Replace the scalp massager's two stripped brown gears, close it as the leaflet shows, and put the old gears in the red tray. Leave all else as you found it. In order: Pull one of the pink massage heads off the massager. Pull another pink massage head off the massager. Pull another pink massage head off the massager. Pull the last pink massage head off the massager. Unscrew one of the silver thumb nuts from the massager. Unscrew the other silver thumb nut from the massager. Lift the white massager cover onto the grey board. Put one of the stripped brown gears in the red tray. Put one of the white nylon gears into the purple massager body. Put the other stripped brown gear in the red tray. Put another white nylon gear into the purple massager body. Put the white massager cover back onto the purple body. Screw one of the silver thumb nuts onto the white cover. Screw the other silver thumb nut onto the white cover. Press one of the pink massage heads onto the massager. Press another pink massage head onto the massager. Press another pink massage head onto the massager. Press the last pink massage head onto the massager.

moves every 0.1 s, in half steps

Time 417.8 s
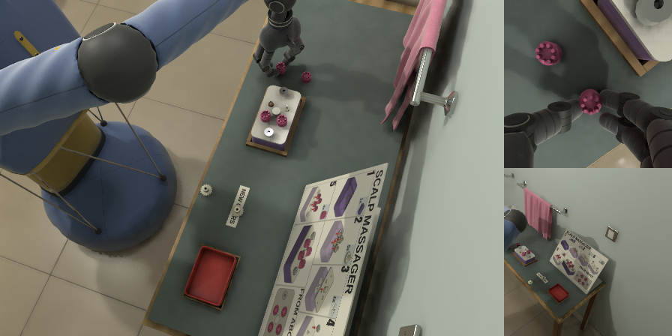C568 R508767437500600501410501455019t500483676i515522678m485525678e442645355

R498508500
R498504500
hold
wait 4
R496496499
hold
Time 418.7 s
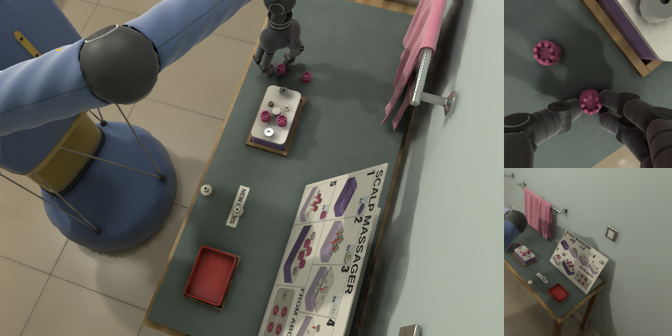C568 R508769437501600501410501456019t500483676i515522678m485525678e442646355

hold
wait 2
R498500500
R498504500
R498504498
R500504498
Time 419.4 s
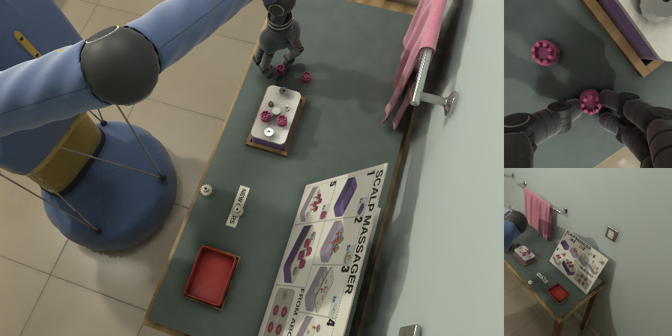C568 R508770437501600501410501456018t500483676i515522678m485525678e443647355

R498498500
hold
R498498500
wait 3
Rt500508497i500488496
Rt500503499i500495499
Rt500499500i500501500
Rt500498500i500502500m500502500
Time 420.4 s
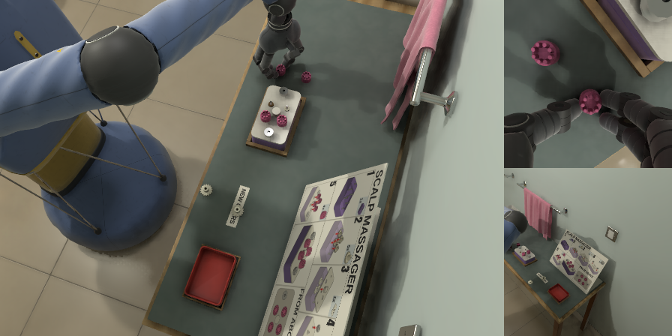C568 R508770437501600501410501456021t500481676i515523678m485525678e443647355

Rt500497500i500503500m500504500
Rt500496500i500504500m500505500
Rt500489500i500507500m500507500
Rt500488500i500507500
Rt500489500i500507500m500505500
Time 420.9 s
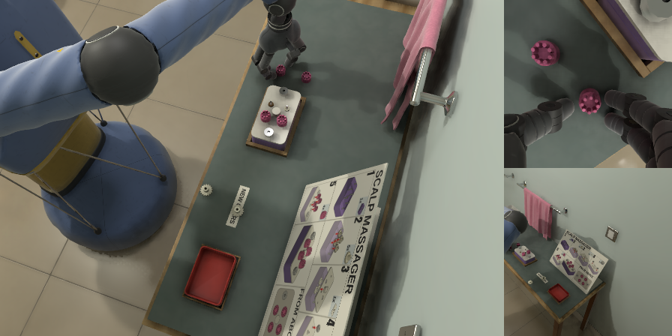C568 R508770437501600501410501456039t500470676i515530678m485532678e443647355

Rt500497500
Rt500501500m500503500
Ri500502501m500502501
Rt500502500i500501501
Ri500500501
hold
hold
Ri500499500
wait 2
Ri500498500
Rm500501500
Rm500501500
Ri500498500m500500501
Rm500499500
R500498500i500497500
hold
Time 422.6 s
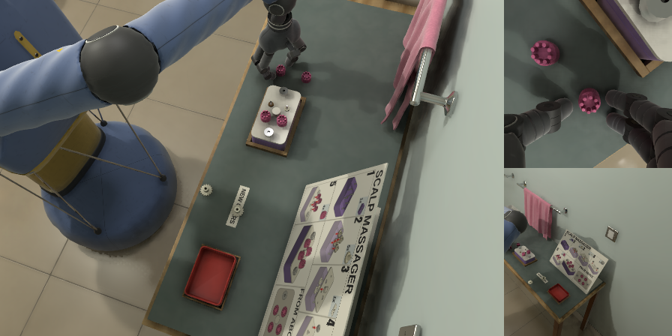C568 R508769437500600501410501456040t500470676i515530678m485534678e443647355

Ri500498500
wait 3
R498496500
R498494500
R498488500m500498500
R498484500m500497500
R498478500m500495500
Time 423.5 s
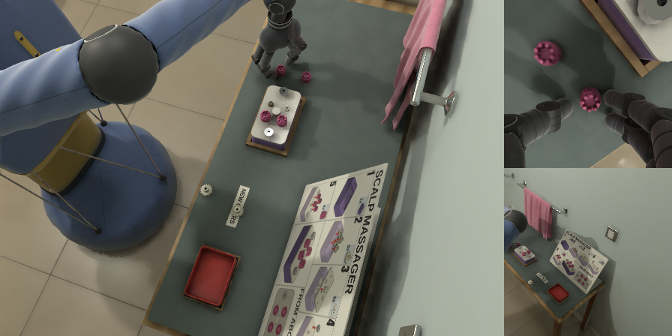C568 R508768437501600501410501456038t500470676i515528678m485533678e442646355

R498474500
R498468498
R498464498
R498458498500494500500
R498454500500484500500
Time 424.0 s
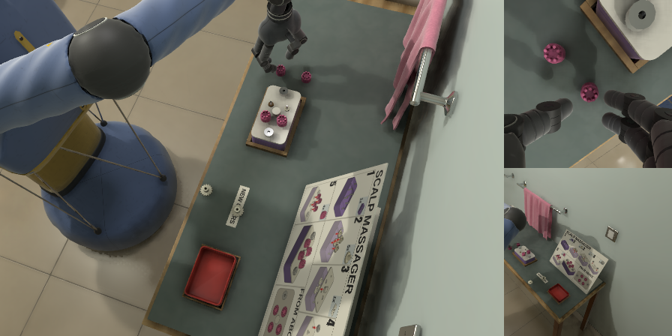C568 R508760437501600501411501454036t500470676i515528678m485529678e440641355

R498450500500474500500
R498448498500468500500
R498450492500466500500
R495454485500464500500
R492462473500464500500
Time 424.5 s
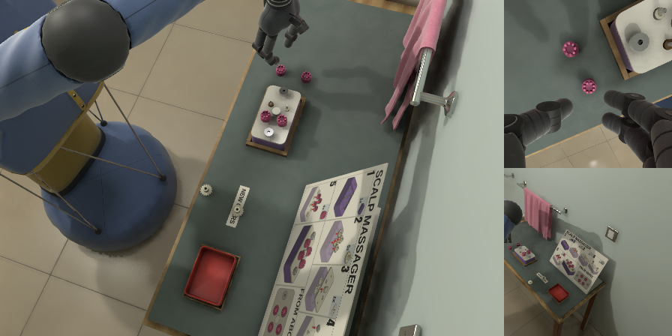C568 R508747436501600501428501431036t500470676i515528678m485529678e434631356

R490470463500464500500
R487482458500464502500
R486490454500466502500
R486498456500466500500
R486498454500464500500
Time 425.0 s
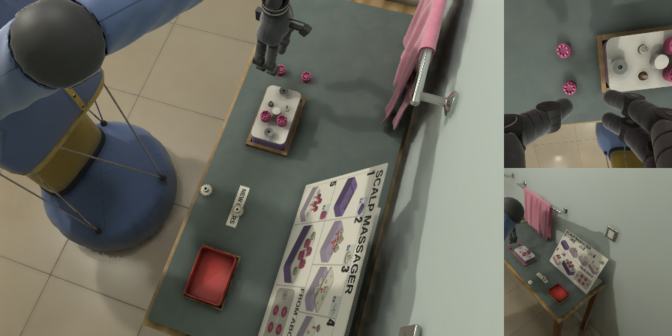C568 R505743426500600501451501413036t500470676i515528678m485529678e429623348

R486500454500464500500
R486498454500464500500
R486500454500464500500
R486498454500466500500e481478478
R488498455500466500500
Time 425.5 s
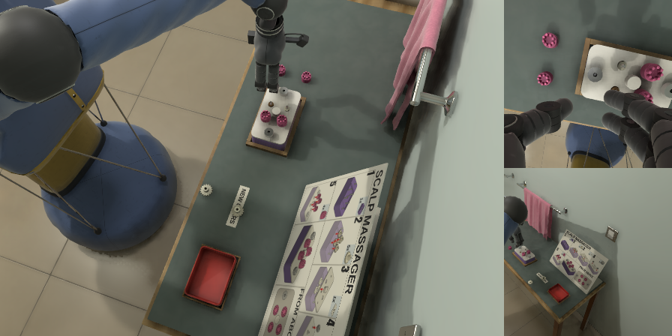C568 R501744412500600501485501401036t500470676i515528678m485529678e424617340

R488498454500464500500
R488500454500464500500
R486500454500464500500
R486500456498466500500
R489500457498468500500
